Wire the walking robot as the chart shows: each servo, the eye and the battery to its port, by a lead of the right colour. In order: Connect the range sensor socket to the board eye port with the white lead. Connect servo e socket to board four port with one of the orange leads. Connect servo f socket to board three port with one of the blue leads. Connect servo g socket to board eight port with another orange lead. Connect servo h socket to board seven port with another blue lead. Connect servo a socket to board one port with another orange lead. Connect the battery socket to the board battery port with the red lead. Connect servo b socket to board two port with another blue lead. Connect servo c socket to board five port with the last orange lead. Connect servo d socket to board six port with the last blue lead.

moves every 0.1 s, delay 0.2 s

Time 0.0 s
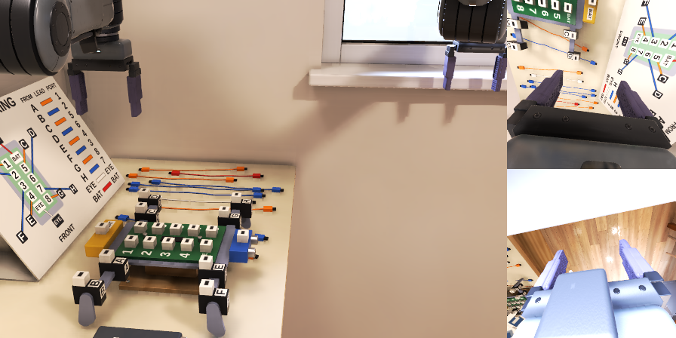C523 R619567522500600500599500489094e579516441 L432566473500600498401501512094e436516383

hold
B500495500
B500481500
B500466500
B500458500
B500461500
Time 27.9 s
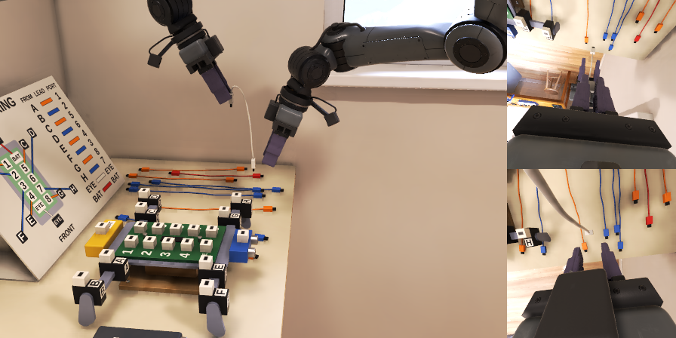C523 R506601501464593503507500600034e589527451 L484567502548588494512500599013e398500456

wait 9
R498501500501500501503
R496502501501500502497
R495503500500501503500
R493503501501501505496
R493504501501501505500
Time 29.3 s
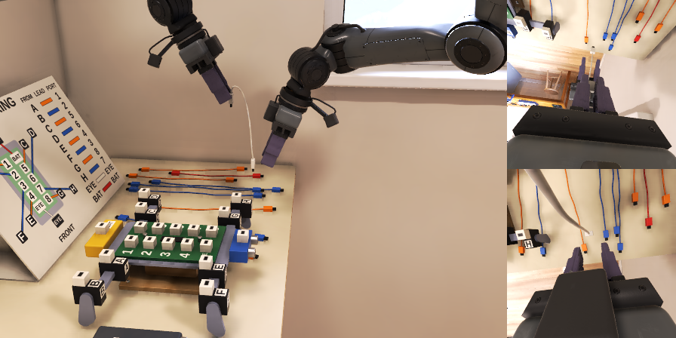C523 R505602501463593503507499600034e589527450 L484567502548588494512500599013e398500456

R493504501501501505491
R491503501501502505500
R492504501501502505500
R493503500500501504500
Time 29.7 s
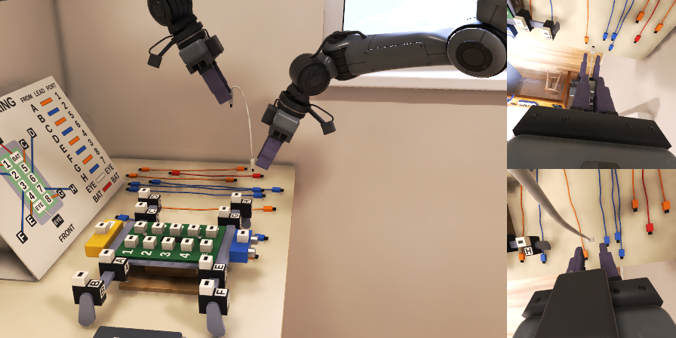C523 R502603502456590505509499600028e589528449 L484567502548588494512500599013e398500456

R495502500500500503500
hold
hold
hold
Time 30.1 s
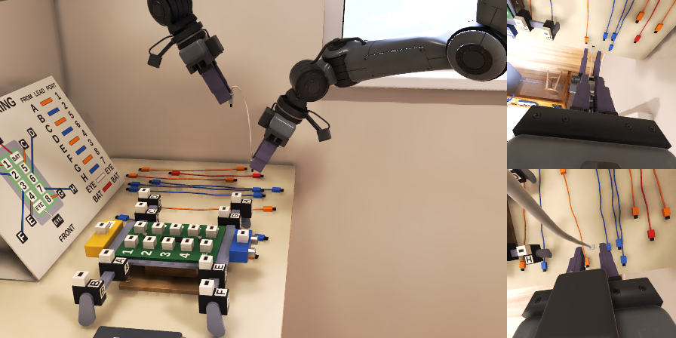C523 R499604502451587506511499599028e588529447 L484567502548588494512500599013e398500456

R500500501500501500471
hold
R500500500
hold
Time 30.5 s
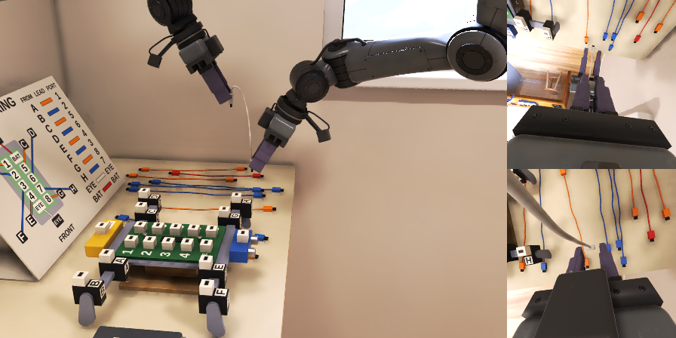C523 R498605502451587506511499599028e588529447 L484567502548588494512500599013e398500456

hold
hold
hold
hold
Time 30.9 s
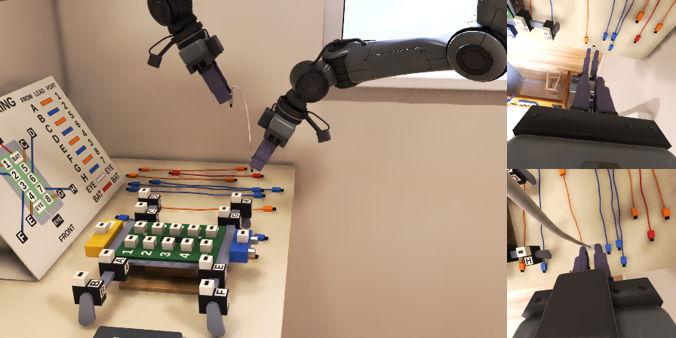C523 R498605502451587507511499599013e588529447 L484567502548588494512500599013e398500456

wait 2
R501497500 L499503500
R503494500 L497508499
R506491500 L495514498
R508489501 L494519498
R508487501500499499500 L494520499
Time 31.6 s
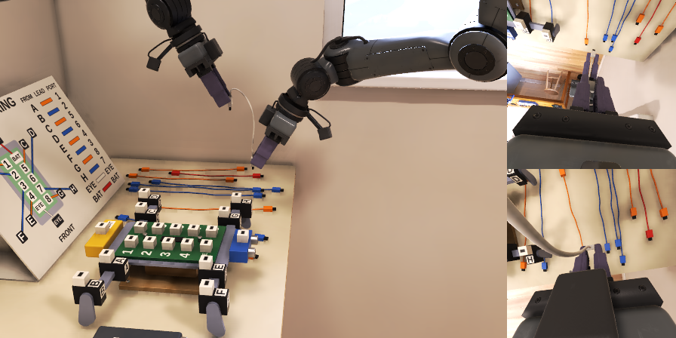C523 R499603502451587507511499599013e589529447 L484569502548588494512500599013e398501455

R508486501 L494520499500500499500
R508486501499500500500 L494520499
R508487501499500500500 L494521497
R508487501 L494521497
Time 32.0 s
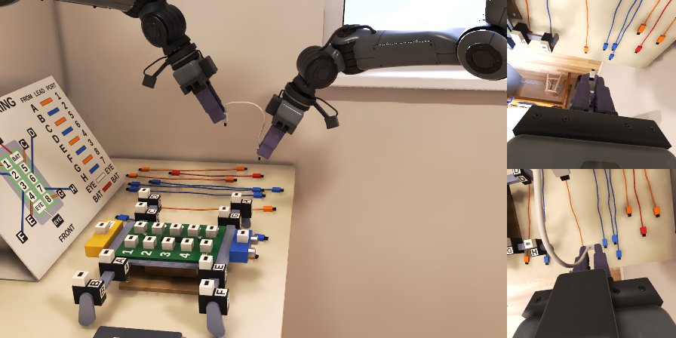C523 R503597503452587506511499599013e593529447 L481578501549587494512500599013e398502453

R507488501499500499500 L494520499500500500500
R506490501 L495515499
R504493500 L497510499
hold
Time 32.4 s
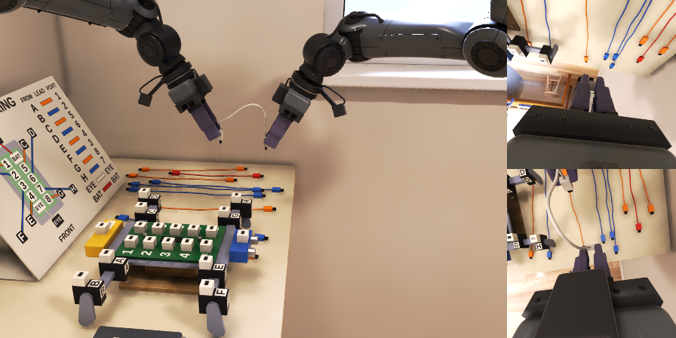C523 R506591503452588505511500599013e595528448 L478587500549587494513500599013e398505451

hold
hold
hold
L500500500 B499500500
B494500500
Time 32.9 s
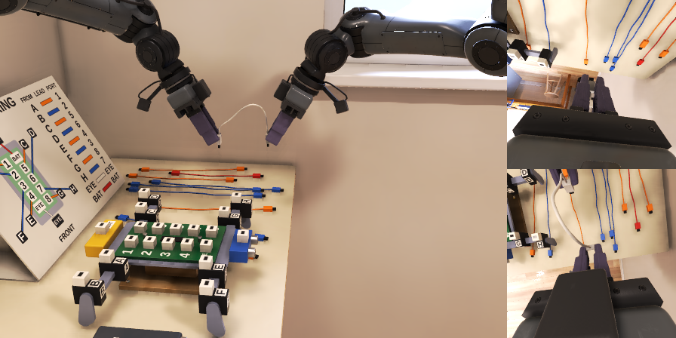C523 R507590503452588505511500599013e596527448 L478589500549587494512500599013e398505451

B483500500
B471500500
B460500500
B451500500
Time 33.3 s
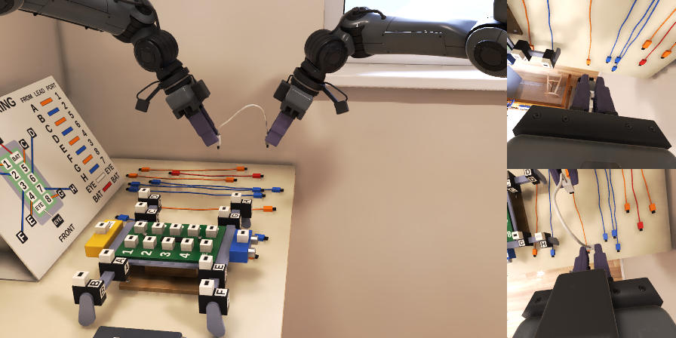C523 R507590499452588505511500599013e595527445 L477588496549587494513500599013e398505448

B444500500
B439500500
B436500500
B436499500
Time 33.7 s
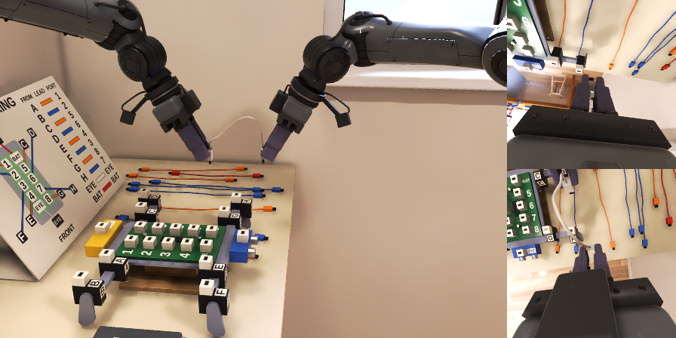C523 R504590476452588505511500599013e593527425 L474589473549587494513500599013e396505427

B438499500
B443500500
B449500501
R500499502 B458500501
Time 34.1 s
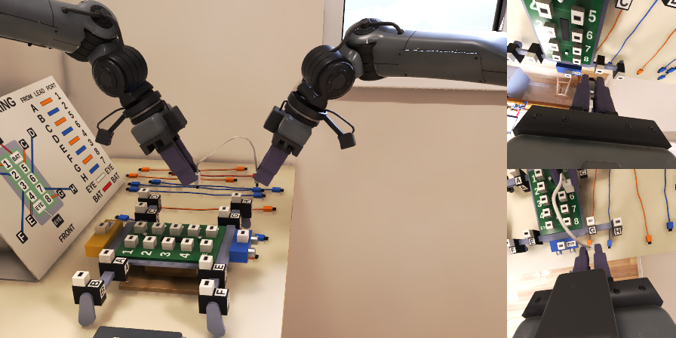C523 R501590448452588505511500599013e590528396 L471589445549587494512500599013e392505399

B468500500
B479500500
B490500500
hold
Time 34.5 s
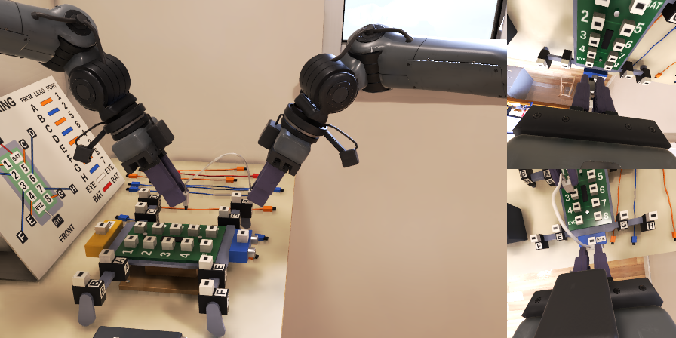C523 R498590430452588505511500599013e587528377 L469589427549587494512500599013e390505380

hold
hold
hold
hold
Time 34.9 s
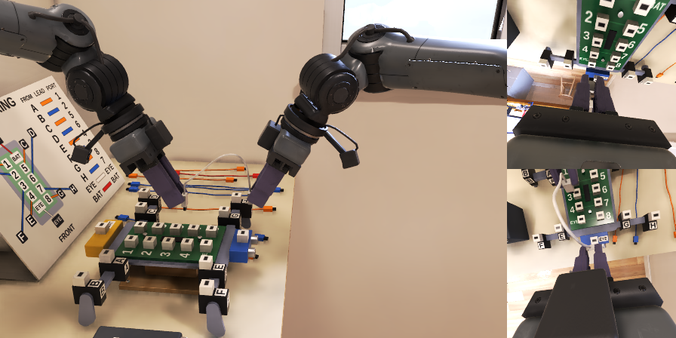C523 R498590430452588505511500599013e587527375 L469589427549587494512500599013e390505377

hold
R499502501 L503501500
R497504501 L507503500
R496506502500500501500 L511506499
R495508503 L512509499
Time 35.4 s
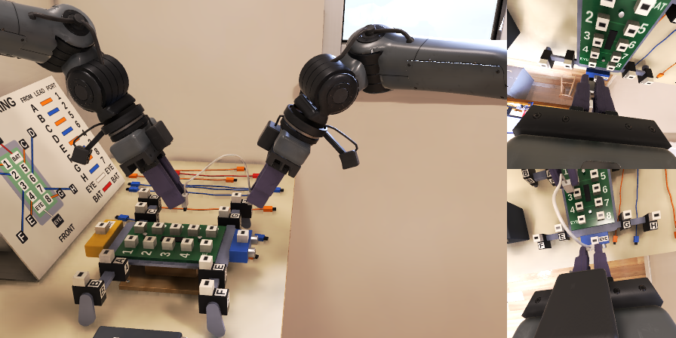C523 R498590430452588505511500599013e587527375 L469589426549587494512500599013e390505377

R495510502500500501500 L512511499
R496510502501500501500 L510511499
R497510502 L508511499
R498510501500500501500 L505513499
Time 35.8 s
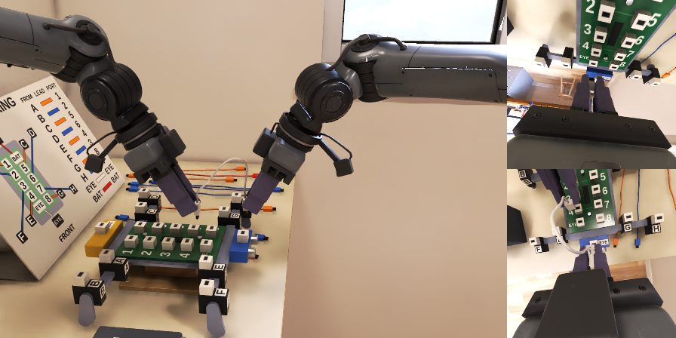C523 R496594431451587505510500599013e585528375 L474593426549587494512500599013e393509378

R499511500 L502514501500499500500
R500511499 L501514501
R500509499 L500511500
R500506500 L499508500
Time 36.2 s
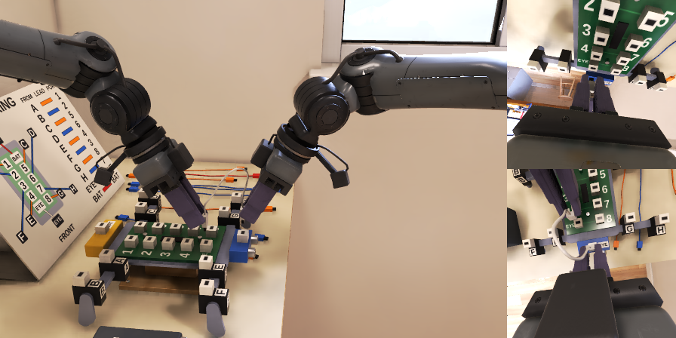C523 R495599431450587505510500599013e584528375 L477598426549587494512500599013e396512379

L500504500
hold
hold
hold
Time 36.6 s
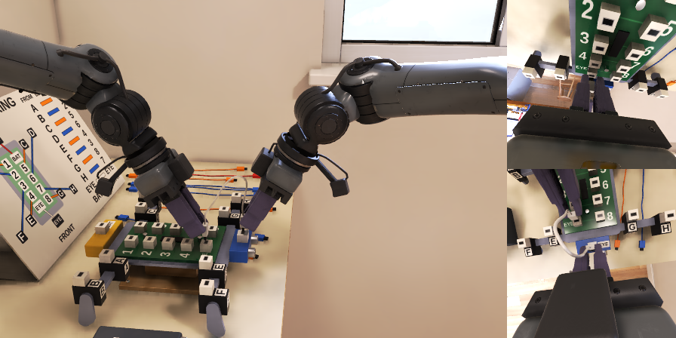C523 R495601431450586505510500599013e583528375 L477602426549587494512500599013e398513378

R499501500 L499501500
R499502501
R499503501 L500502500
R500503500 L500502500
R500503500 L500502499
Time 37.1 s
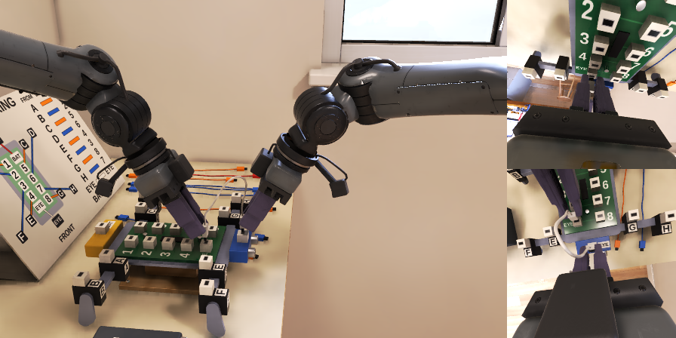C523 R495602431450586505511500599013e583528375 L477602426549587494512500599013e398513378

R500504500 L500503499
R500503500 L500503500
R500503500 L500503500
R499504500 L500504500
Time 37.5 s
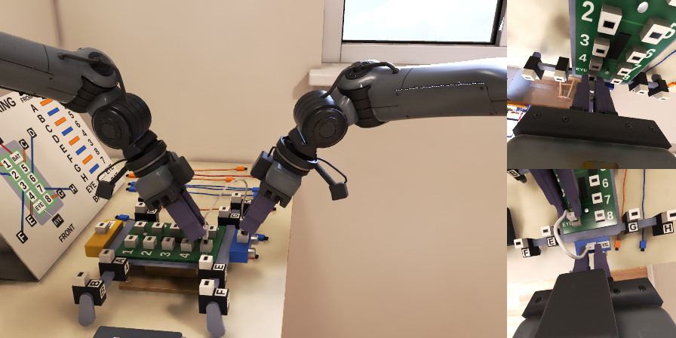C523 R495603431450587505510500599013e583528375 L477603426549587494512500599013e398514378

R499504500 L500504500
R499505500 L500504500
R499505500 L500504500
R499505500500501500500
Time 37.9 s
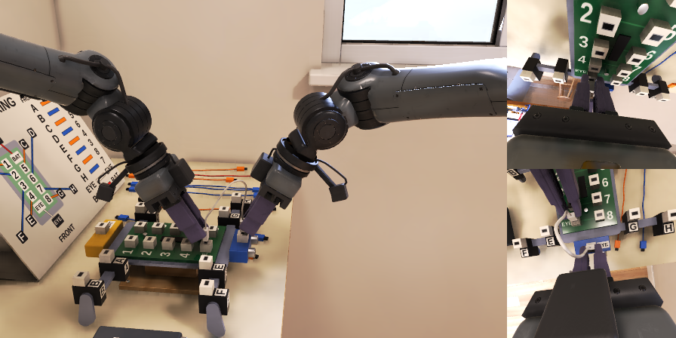C523 R495604432450586505510500599013e582528375 L477604426549587494512500599013e399514378

hold
hold
hold
L500504499
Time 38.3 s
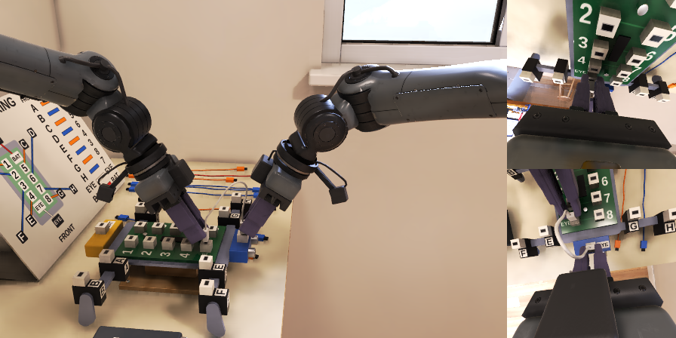C523 R495605432450586505511500599013e582528375 L477604426549587494512500599013e399514379

hold
R500503500 L500505499
R499504499
hold
hold
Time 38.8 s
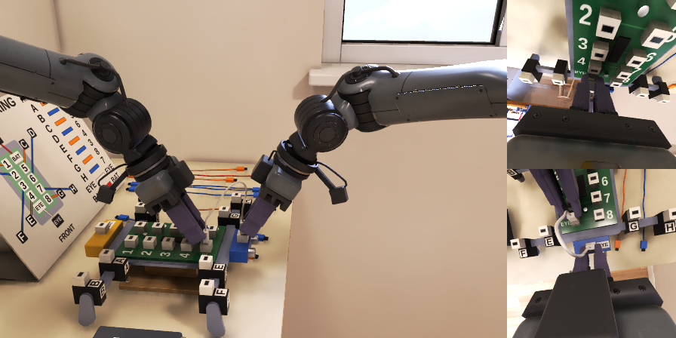C523 R495605432450586505511500599013e582528375 L477605426549587494512500599013e399514378

hold
R499503500 L500503499
L500504499
L500505499
R500504500 L500505499
hold
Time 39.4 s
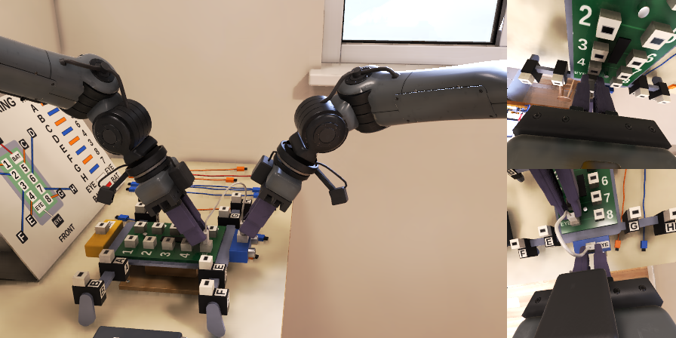C523 R495605432450586506511500599013e582528375 L477605426549587494512500599013e399514378

hold
R499502500 L500503499
R499501500 L500501499
R499500500 L499499499
R499499500 L499498499
R499498500 L499497499
hold
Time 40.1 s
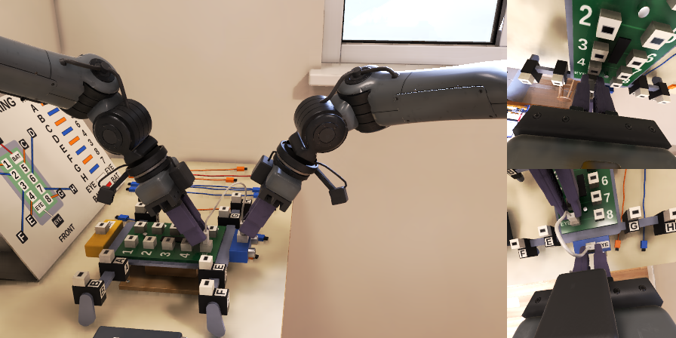C523 R495605432450586506511500599013e582529375 L477605426549587494511500599013e399514378

hold
hold
R499500500 L500500500
R499501500500500501515 L500501500499501500515
R499501500500500501512 L500501500499501500512
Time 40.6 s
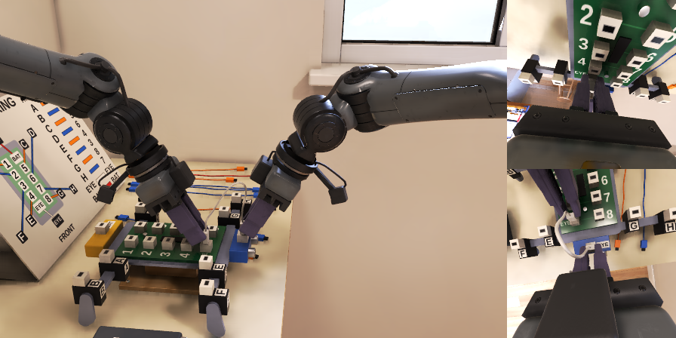C523 R495605432451587506511500599013e582528375 L477605426549587495511500599013e399514378

hold
hold
hold
hold
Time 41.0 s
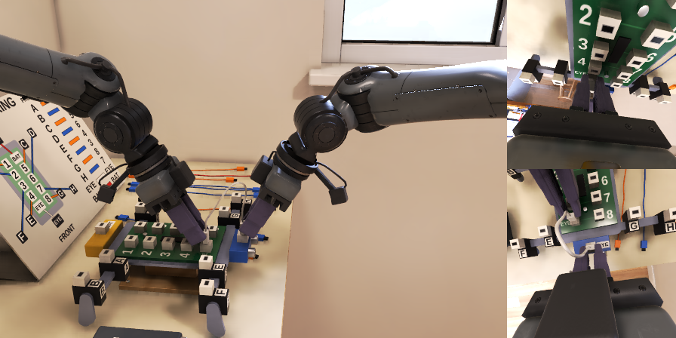C523 R495605432450586506511500599016e582528375 L477605426549587493512501599013e399514379

L500500500
R501501500
hold
hold
hold
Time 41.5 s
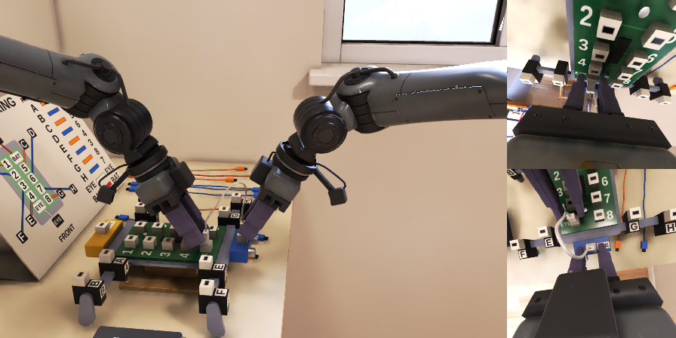C523 R495605432450586506511500599025e582528375 L477605426549587493512501599025e399514379

R502496499 L498496501
R504490499500500500505 L496490501500500500505
R508481499 L493482502
R510474499 L489476502
R512475498 L488472501
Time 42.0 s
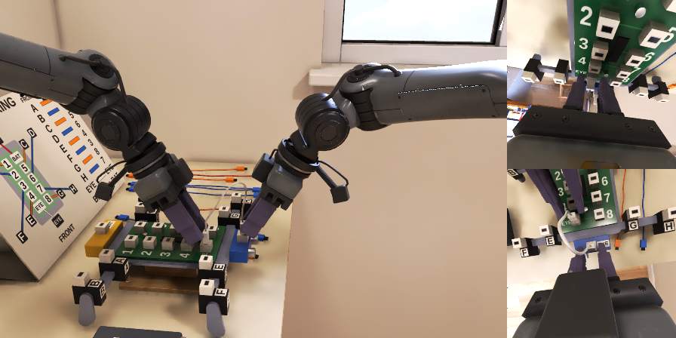C523 R496603431450586506511500599025e583529374 L476603426549587493512501599025e398513379

R512479498 L487470500
R514485496 L486471498500500500500
R515488495 L486472498
R516491493500500499505 L486474495
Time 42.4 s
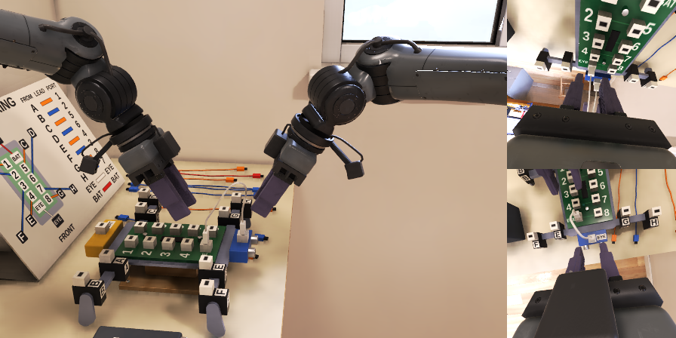C523 R501593430450586506511500599030e589528373 L471591426548587493512501599030e392507378

R517493492500500499504 L486474494500501500500
R517495490 L485474493500501501505
R516498488 L486476494
R512499490 L490483495
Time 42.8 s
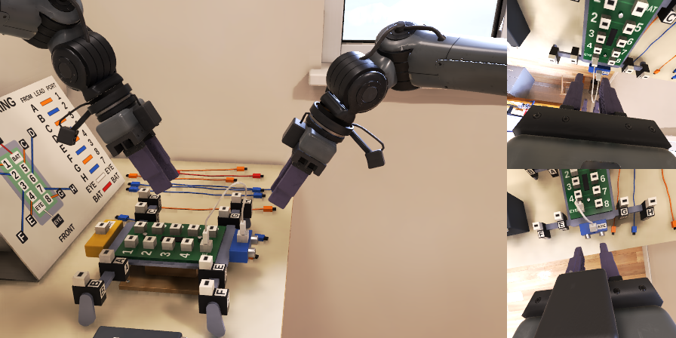C523 R508588428451587506511499599030e596528371 L464579425548587494512500599030e384499375

R508500494 L494489496
L497494498
R501500499 L499498500500500500497
hold
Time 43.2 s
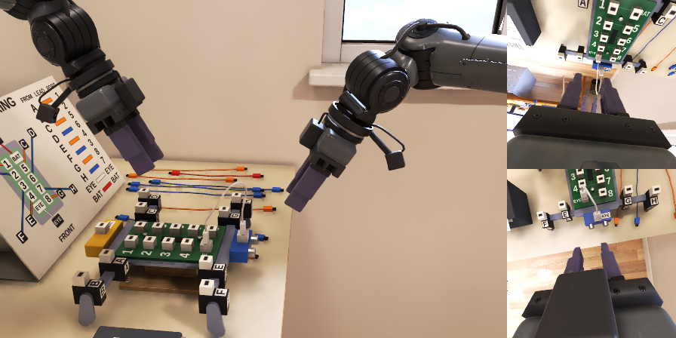C523 R513587424451587506511500599034e601528367 L460571422547588494513500599035e380492373

hold
hold
hold
hold
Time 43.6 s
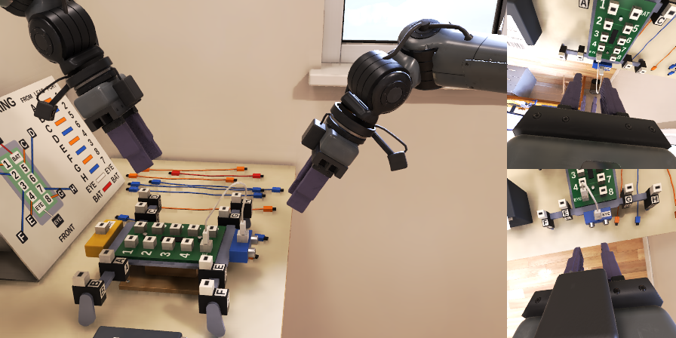C523 R514587423451587506511500599034e601528367 L459571422547588494513500599032e379492373

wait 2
B501500500
B507500500
B518500500
B531500500
B543500499
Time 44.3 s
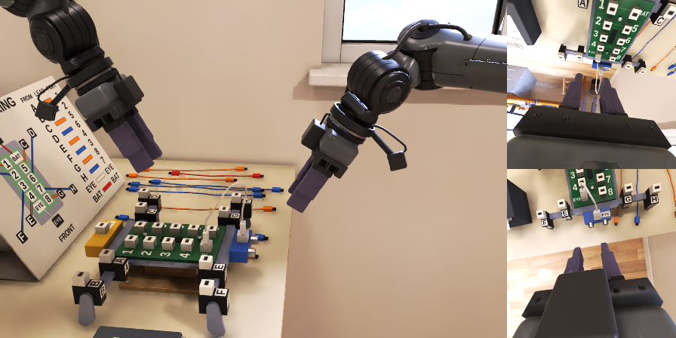C523 R514588425450587506511500599034e601528368 L460571424547588494513501599032e380492374

B552500499
B558499499
B561499500
B562500500
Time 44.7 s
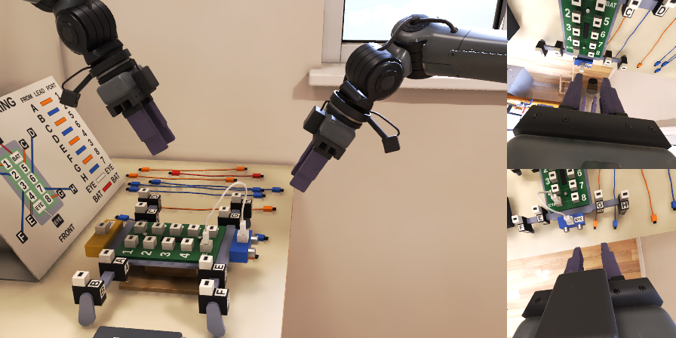C523 R517587445451587506512500599034e604528385 L462571444547588494513500599032e382492392

B560500499
B555500499
B548500499
B538500500
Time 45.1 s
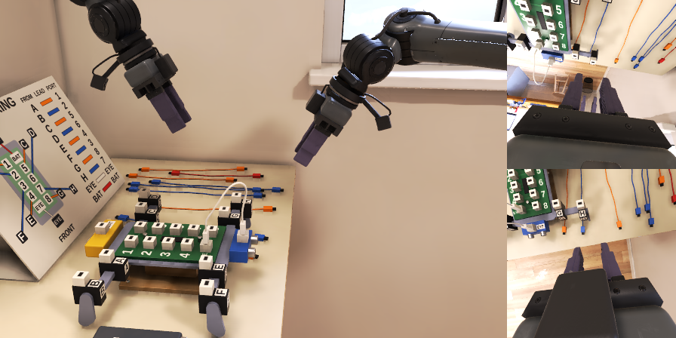C523 R520587472451587506512500599034e607528412 L466570471547588494513500599032e385492419

B527500500
B514500500
hold
hold
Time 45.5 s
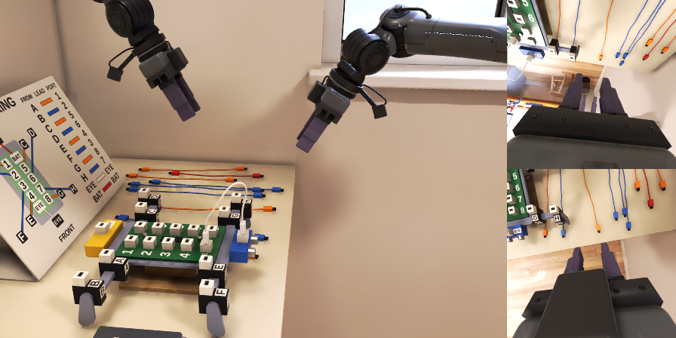C523 R522587488451587506512500599034e609528429 L468570487547588494513500599032e388492436

hold
hold
hold
hold
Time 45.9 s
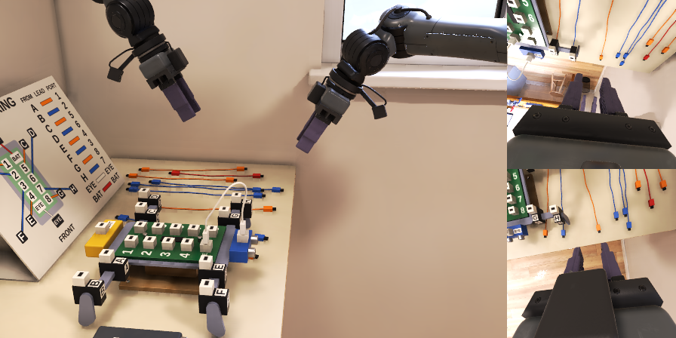C523 R522587487451587506512500599034e609528430 L468571486547588493513500599032e388492437

L500504502
R500501500 L500509506
R499502501 L501517510
R499503501 L500524514
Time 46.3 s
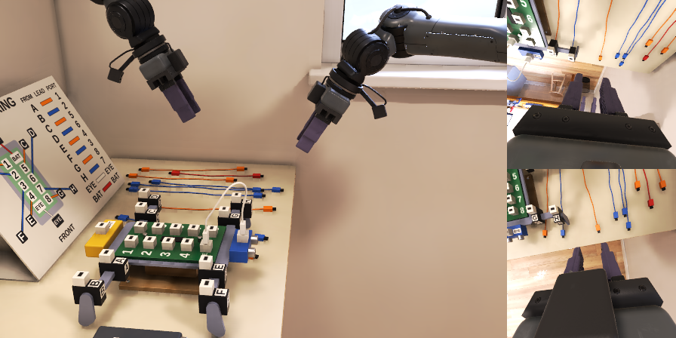C523 R522587487451587506512500599034e610528430 L468572487547588493513500599032e388492437

R499503501 L498529515
R500504501 L496532514
R500504501 L492532510501499503500
R500504500 L487530506501499507500
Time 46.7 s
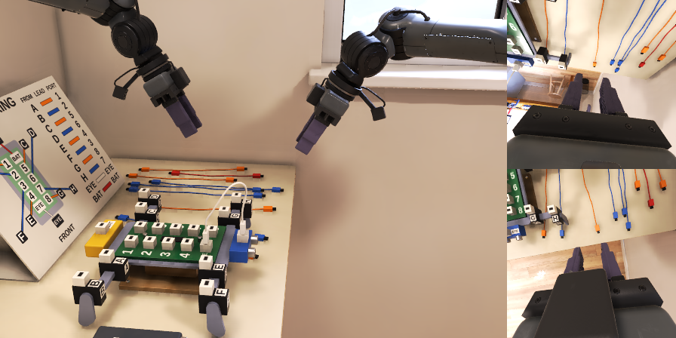C523 R522589488451587506512500599034e609528430 L467583493548588493513501599032e393499441

R499504500 L480529503501499511500
R499504500 L477527504501499513500
R499503501 L479523503501500513500
R500504501 L484517503502500513500
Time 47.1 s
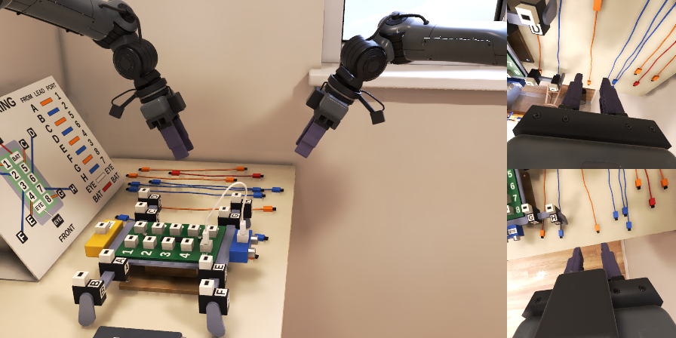C523 R522590488451587506512500599034e609528430 L461596495537593495512501599032e397503443

R500504501 L488513501502499513500
R499504501 L491510500501499514500
R499504501 L494508500501500514500
R500503502 L495507500502500513500
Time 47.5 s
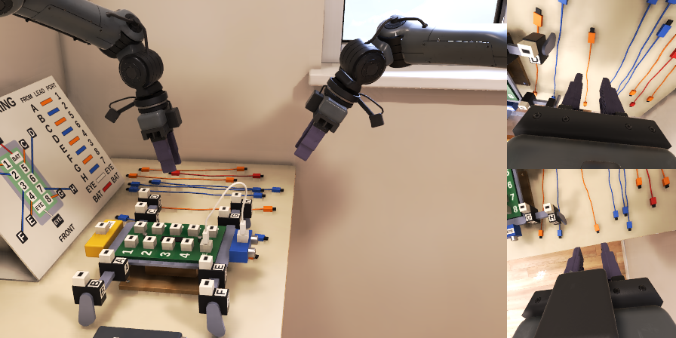C523 R521592488451587506512500599034e608529430 L454604496518598497511501599032e400505445

R500503501 L494506499501500513500
R498504501 L494505499501500513500
R499504502 L495505501501499513500
R499503502 L495505499501499513503
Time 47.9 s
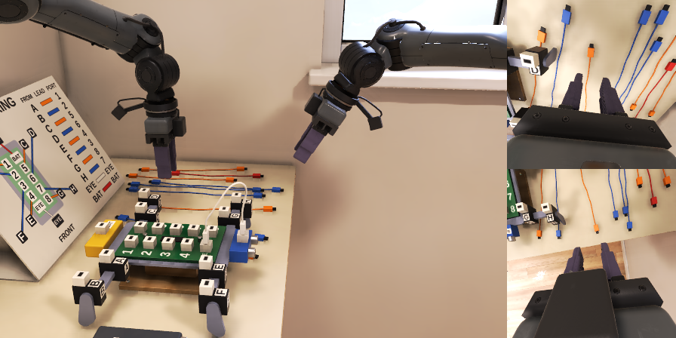C523 R521594489451587506512500599034e607529430 L451607496498600498511502599032e404508448

R500503501 L495504500501500513500
R499504501 L495504499501500514500
R499504500 L496503499501499514500
R500503500 L497503500501500512495
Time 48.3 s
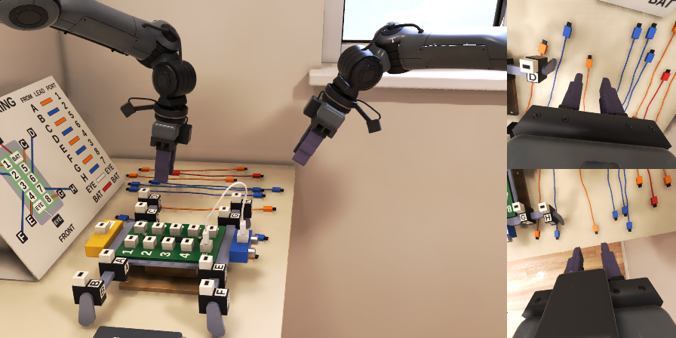C523 R521595489451587506512500599034e607529431 L449609496478598500510502600033e410511452

L498502500501500508500e513512498
Le509516486
L499501499500500500506e507518481
L500500500e507517481
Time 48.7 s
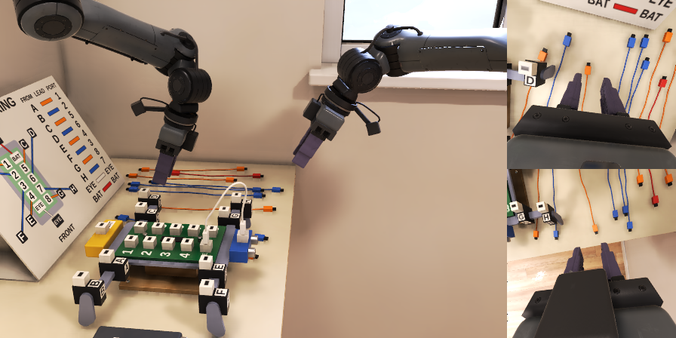C523 R521596490451587506512500599034e606529430 L448610496464593501509502600035e417515454

Le509517481
R500500501 Le511517480
Le512516480
Le512515481
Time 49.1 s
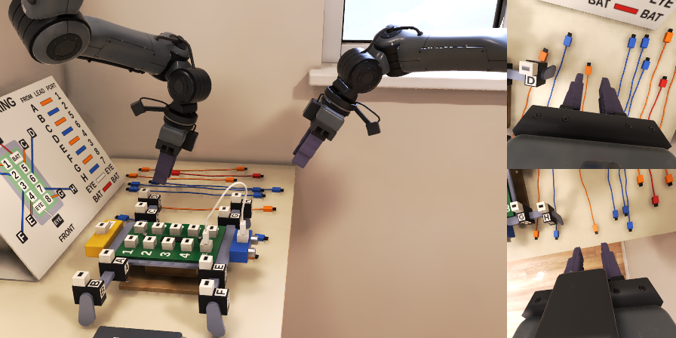C523 R521596490451587506512500599034e606529430 L448610496465594501509502600031e421522446

Le512514481
Le512513480
Le511511480
L500500500e509509481
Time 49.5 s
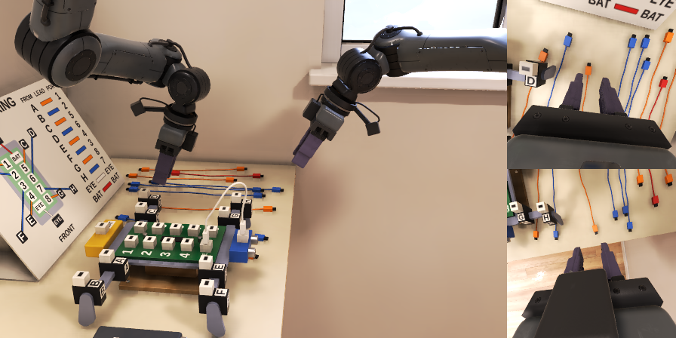C523 R521597490451587506512500599034e606529431 L448610496465594501509502600031e426529437

Le507507483
Le505506484
Le503504485
Le502503486
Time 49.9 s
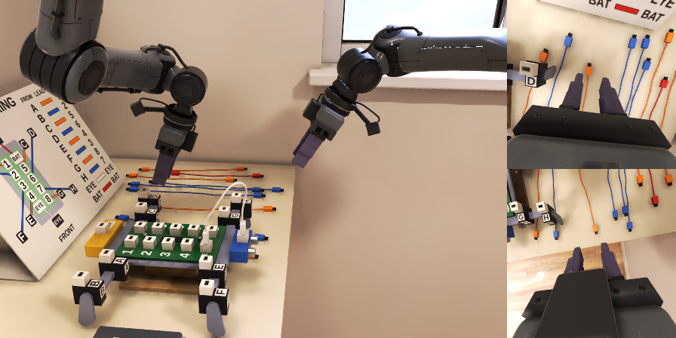C523 R521597490451587506512500599034e606529431 L447610496465594501509502600031e430534429

L500500500e501503487
Le500502487
Le500501488
Le500501490
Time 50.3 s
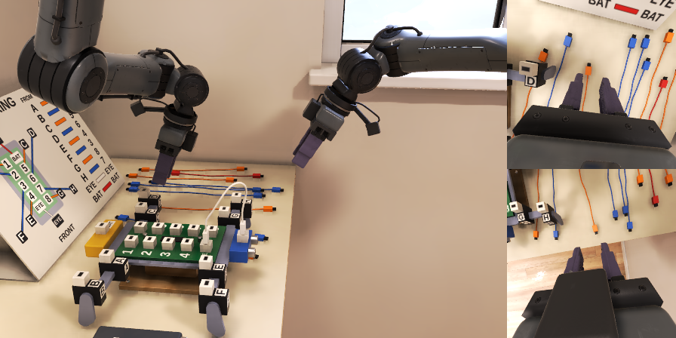C523 R521597490451587506512500599034e606529431 L447610496465594501509502600031e432536423

Le499501491
hold
Le499500493
hold
